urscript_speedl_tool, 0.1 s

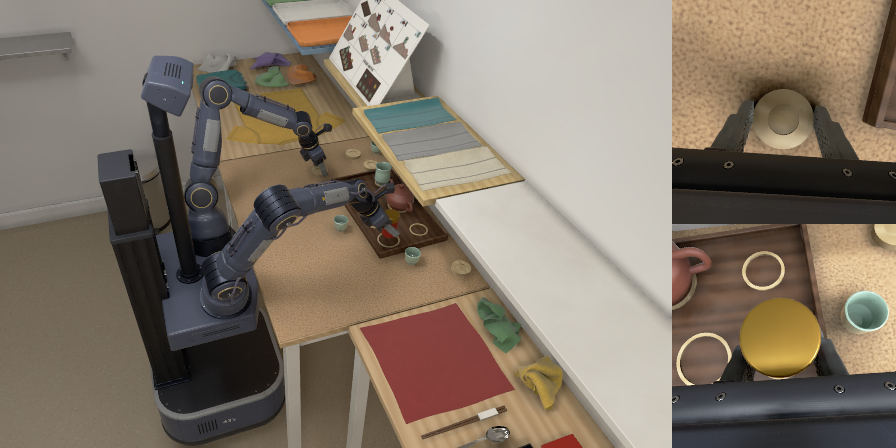R 213 1119 1290, 60 77 20, 33 -1 -95, 47. L -20 1173 1682, 30 94 16, 47 0 -88, 59. Base. Camera 1993, 2 65 76, 100 -3 0

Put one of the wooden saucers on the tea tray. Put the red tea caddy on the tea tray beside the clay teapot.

speedl(in_tool([0.127, -0.034, 0.124, 0.03, 0.01, -0.02]), a=5) # right
rq_move(156) # right
speedl(in_tool([0.000, 0.000, 0.000, 0.00, 0.00, 0.00]), a=5) # left
rq_move(130) # left
set_base([0.000, 0.000, 0.00])
